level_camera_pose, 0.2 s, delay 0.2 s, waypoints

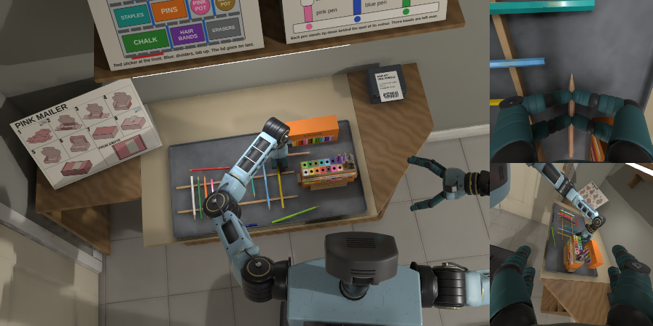R 328 1411 506, -87 45 20, -5 -49 87, 112, tips 19 -66 131, 19 66 131, -19 66 131, -19 -66 131. L -56 1721 734, 0 100 2, -5 -2 100, 0, tips 19 7 108, 19 -7 108, -19 -7 108, -19 8 108. Base. Camera 1729, -10 92 38, 99 10 0
R582853376413545520495451587112t500500500i500500500m500500500r500500500 L486930434500600502495498600000t500500500i500500500m500500500r500500500 B500500500

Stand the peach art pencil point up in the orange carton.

Rr500500499 L486927434500600502495498600000t500497498i500506496m500504497r500495497
